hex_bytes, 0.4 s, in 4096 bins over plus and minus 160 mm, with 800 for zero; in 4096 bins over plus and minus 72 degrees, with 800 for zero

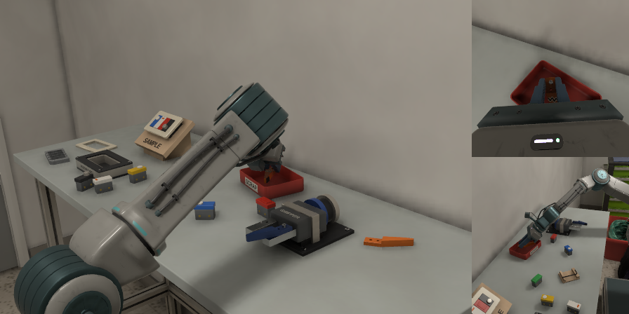R 57 504 1372, 31 68 66, 90 0 -43, 20. Camera 550, -2 33 95, 100 7 0

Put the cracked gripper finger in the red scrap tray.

760801897800800800FFB
